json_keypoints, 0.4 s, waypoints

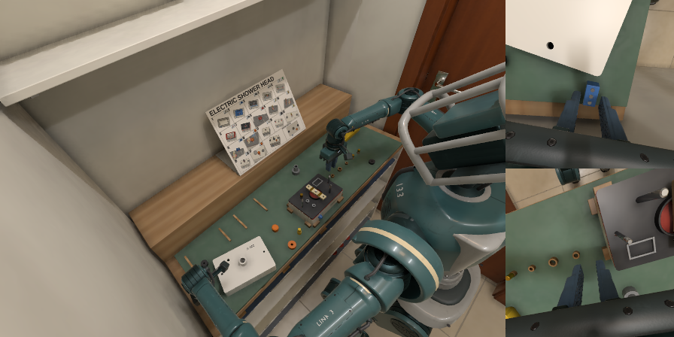R 428 -128 110, 0 1 -100, 8 100 1, 20. L 378 564 54, 0 0 -100, -99 16 0, 28. Base. Camera 48 534 936, 56 -38 -74, -66 -74 -13
{"right": {"points": [428.9, -128.9, 230.3, 426.7, -148.1, 110.1, 430.1, -107.8, 110.4]}, "left": {"points": [378.4, 564.0, 173.7, 354.6, 567.7, 53.7, 402.4, 559.9, 53.7]}, "base": [0.0, 0.0, 0.000]}

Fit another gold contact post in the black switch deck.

{"right": {"points": [430.0, -279.2, 204.2, 424.2, -298.6, 84.2, 435.8, -259.9, 84.2]}, "left": {"points": [378.3, 564.0, 173.8, 354.5, 567.8, 53.8, 402.3, 560.0, 53.8]}, "base": [-0.1, 0.1, 0.000]}
